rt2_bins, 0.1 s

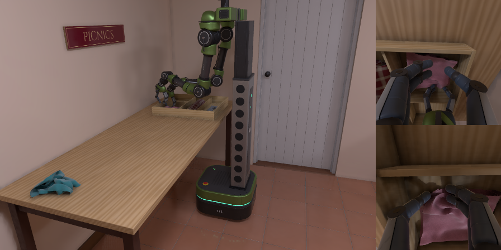R 546 -80 31, 0 0 -100, -100 -8 0, 29, tips 0 -24 146, 12 22 147, -12 23 147. L 537 80 117, 0 -10 -100, 100 -5 1, 22, tips 0 20 145, 12 -19 146, -12 -19 147. Base. Camera -500 2111 726, 35 -87 -34, -93 -36 -3

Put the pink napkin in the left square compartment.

0 127 128 128 128 129 127 196 128 128 128 128 128 128 128 128 128 128 128 128 128 128 128 210 128 128 128 128 128 128 128 128 128 128 128 128
